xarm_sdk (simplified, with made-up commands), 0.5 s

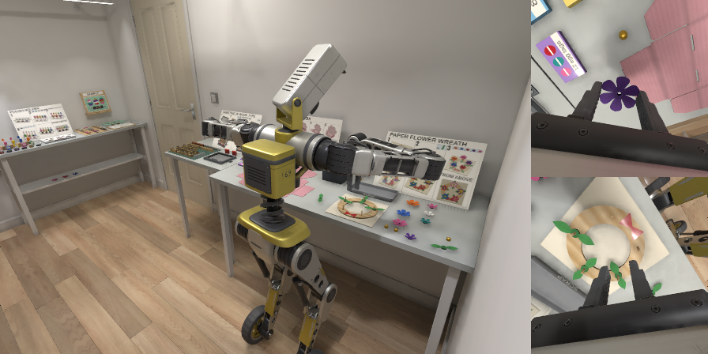R 318 -122 117, 0 0 -100, -94 35 0, 30. L 306 609 83, 0 0 -100, -53 -85 0, 52. Base. Camera -704 -680 672, 62 68 -40, 73 -69 -4
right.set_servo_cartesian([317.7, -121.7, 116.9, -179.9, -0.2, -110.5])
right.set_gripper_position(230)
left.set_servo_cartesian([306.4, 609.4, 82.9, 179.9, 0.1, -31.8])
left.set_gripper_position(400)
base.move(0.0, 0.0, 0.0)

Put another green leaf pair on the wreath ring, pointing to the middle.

right.set_servo_cartesian([318.4, -121.4, 116.8, -179.9, -0.2, -110.5])
left.set_servo_cartesian([304.9, 609.8, 82.2, 179.9, 0.0, -31.8])
left.set_gripper_position(324)
base.move(-7.0, 0.0, -2.6)
